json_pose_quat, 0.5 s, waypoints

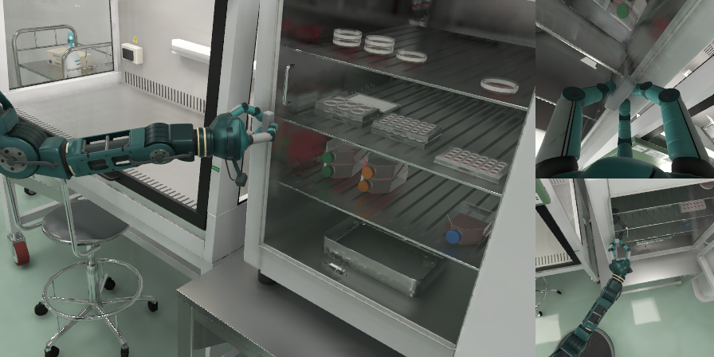R 740 115 1206, 71 70 0, -70 71 -6, 21, tips 0 -24 152, 15 8 150, -13 8 150. Camera 626 -967 1616, 11 89 -44, 99 -8 7
{"arm": {"position": [0.740, 0.115, 1.206], "rotation": [0.662, -0.288, 0.646, 0.249], "gripper": 0.021, "thumb": [0.000, -0.024, 0.152], "index": [0.015, 0.008, 0.150], "middle": [-0.013, 0.008, 0.150]}}

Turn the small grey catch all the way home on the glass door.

{"arm": {"position": [0.736, 0.110, 1.207], "rotation": [0.662, -0.289, 0.646, 0.248], "gripper": 0.036, "thumb": [0.000, -0.033, 0.152], "index": [0.025, 0.015, 0.151], "middle": [-0.024, 0.014, 0.150]}}
